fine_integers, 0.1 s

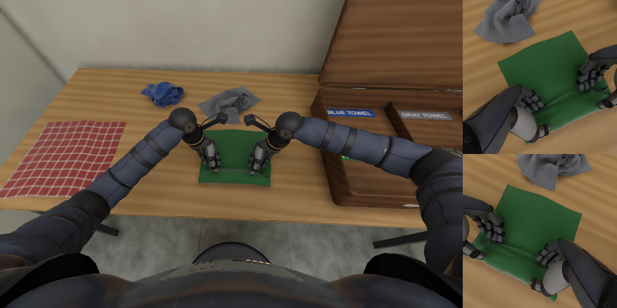R 426 -72 36, -54 35 -77, 81 -3 -59, 36, tips 15 21 125, 21 72 126, 4 72 126, -13 73 122, -28 74 110. L 435 53 35, -57 -30 -77, -81 3 59, 36, tips 15 -21 124, 21 -72 125, 4 -72 125, -13 -72 121, -28 -74 109. Base. Head 0 58. Camera 119 0 620, 53 0 -85, 0 -100 0
42639,-7223,3601,-18648,-16040,2507,3625,1474,2107,12464,2090,7249,12556,367,7214,12550,-1277,7316,12164,-2751,7449,10951,43503,5281,3538,18026,-16859,-2916,3579,1530,-2148,12444,2074,-7203,12511,403,-7250,12514,-1262,-7250,12131,-2775,-7438,10890,0,0,0,5,10112

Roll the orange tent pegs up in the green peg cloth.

42875,-7227,3672,-18717,-16156,2352,3631,1486,2093,12463,2087,7255,12554,370,7220,12547,-1274,7322,12160,-2783,7448,10934,43751,5278,3601,18138,-17038,-2692,3566,1522,-2128,12420,2071,-7209,12509,406,-7277,12508,-1259,-7258,12128,-2769,-7457,10889,-1,1,-5,-9,10112
